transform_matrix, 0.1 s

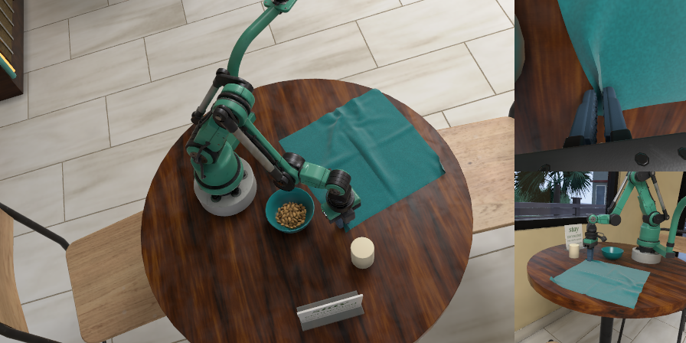R 286 47 758, 0 1 -100, 49 87 1, 7. Camera 560 -387 1866, -39 35 -85, 84 52 -17
matrix: -0.872 0.489 0.002 0.286 0.489 0.872 0.009 0.047 0.002 0.009 -1.000 0.758; gripper: 0.007

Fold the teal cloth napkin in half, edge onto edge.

matrix: -0.872 0.489 -0.005 0.285 0.489 0.872 0.005 0.046 0.007 0.002 -1.000 0.757; gripper: 0.002
